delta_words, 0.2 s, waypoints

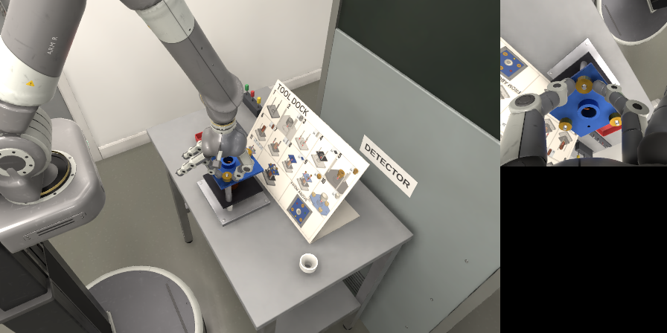R -68 787 667, 0 100 0, -98 0 20, 26, tips 0 -25 176, 30 124 158, 0 24 179, -30 126 156. Base. Camera 1792, 0 75 66, 100 1 0

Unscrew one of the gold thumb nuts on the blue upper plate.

R left 1 up 6 away 1 cw 27 open 8t500496500i500501500m500505499r500499501 B500500500
